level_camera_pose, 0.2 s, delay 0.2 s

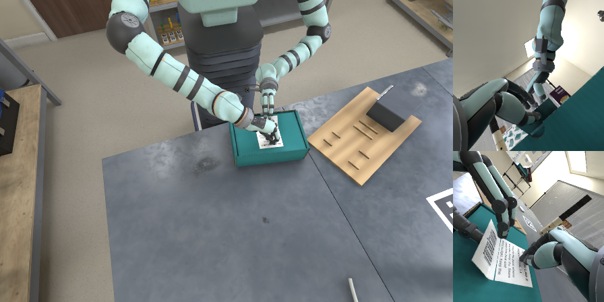R 130 637 383, 32 94 -11, 89 -34 -29, 0, tips 10 42 102, 17 38 104, 3 42 105. L 120 622 462, -6 41 -91, 0 91 41, 17, tips 13 -24 105, 17 -53 105, 3 -53 105. Base. Camera 1483, -1 88 47, 100 2 0
R532659346532594489589466471000t500500500i500500500m500500500 L530656366494541409500591541017t500500500i500500500m500500500 B500500500

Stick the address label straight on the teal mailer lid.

R532659350532594490589466471000t503504499i500498499m501496498 L530656365494548413499587549016t500500499
